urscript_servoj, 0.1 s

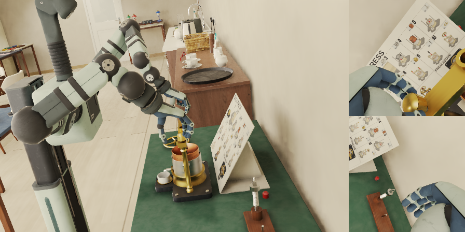R joints 152 76 57 105 75 -17 -81, 452 -370 381, 0 0 -100, 91 42 0, 49, tips 12 8 104, 17 70 106, 4 70 105, -11 70 102. L joints 135 23 55 128 58 12 9, 455 98 276, -2 -2 -100, -100 1 2, 21, tips 12 -21 104, 19 -55 105, 4 -55 105, -9 -36 47. Torso joints 727. Base. Camera 517 -1233 759, -6 94 -34, 99 1 -15
servoj([2.6576, 1.3275, 0.9871, 1.8354, 1.3111, -0.3029, -1.4196]) # right
rq_move(100) # right
set_thumb([0.012, 0.008, 0.104]) # right
set_index([0.017, 0.070, 0.106]) # right
set_middle([0.004, 0.070, 0.105]) # right
set_ring([-0.011, 0.070, 0.102]) # right
servoj([2.3642, 0.3931, 0.9611, 2.2288, 1.0182, 0.2031, 0.1630]) # left
rq_move(188) # left
set_thumb([0.012, -0.021, 0.104]) # left
set_index([0.019, -0.055, 0.105]) # left
set_middle([0.004, -0.055, 0.105]) # left
set_ring([-0.009, -0.036, 0.047]) # left
set_torso([0.727])
set_base([0.000, 0.000, 0.0000])

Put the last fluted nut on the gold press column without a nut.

rq_move(101) # right
set_ring([-0.011, 0.071, 0.102]) # right
servoj([2.3584, 0.3907, 0.9579, 2.2298, 1.0160, 0.2110, 0.1649]) # left
rq_move(234) # left
set_thumb([0.014, -0.041, 0.098]) # left
set_index([0.018, -0.045, 0.102]) # left
set_middle([0.004, -0.046, 0.101]) # left
set_base([0.000, 0.000, -0.0001])
